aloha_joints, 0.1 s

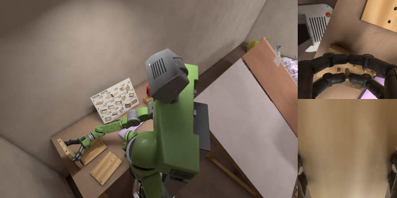R joints -16 9 39 18 131 -57 161, 631 142 184, 51 86 3, -86 51 0, 126, tips 18 -76 144, 18 76 144, -18 76 145, -18 -76 144. L joints -55 -42 47 100 40 -124 -89, 244 -11 91, 10 -4 -99, 99 -12 10, 0, tips 18 7 129, 18 -5 129, -18 -10 131, -18 10 131. Torso joints 800. Base. Camera 42 391 1158, 13 -66 -74, -97 -23 3
[-0.963, -0.738, 0.825, 1.743, 0.692, -2.162, -1.556, 0.00, 0.018, 0.007, 0.129, 0.018, -0.005, 0.129, -0.018, -0.010, 0.131, -0.018, 0.010, 0.131, -0.286, 0.157, 0.677, 0.320, 2.278, -0.995, 2.810, 1.00, 0.018, -0.076, 0.144, 0.018, 0.076, 0.144, -0.018, 0.076, 0.145, -0.018, -0.076, 0.144, 0.800, 0.000, 0.000, 0.000]

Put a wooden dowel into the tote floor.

[-0.963, -0.817, 0.823, 1.909, 0.587, -2.105, -1.617, 0.00, 0.018, 0.006, 0.128, 0.018, -0.003, 0.127, -0.018, -0.004, 0.128, -0.018, 0.003, 0.127, -0.284, 0.161, 0.673, 0.317, 2.277, -0.997, 2.811, 0.96, 0.018, -0.055, 0.150, 0.018, 0.044, 0.151, -0.018, 0.037, 0.152, -0.018, -0.036, 0.152, 0.800, 0.000, 0.000, 0.000]
